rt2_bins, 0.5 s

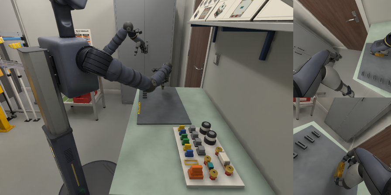R 708 -97 71, 0 -1 -100, 69 72 -1, 29, tips 15 17 124, 16 76 125, 7 45 63, -10 42 56, -22 41 51. L 615 70 340, 0 0 -100, -100 0 0, 96, tips 15 12 123, 21 -106 124, 4 -106 125, -13 -107 122, -28 -104 102. Base. Camera -260 -824 572, 65 61 -45, 69 -73 0

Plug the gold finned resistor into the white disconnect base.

0 109 106 129 128 128 111 219 128 128 128 128 128 128 128 128 128 128 128 128 128 128 128 128 128 128 128 128 128 0 128 128 128 128 128 128 128 128 128 128 128 128 128 128 128 128 128 128
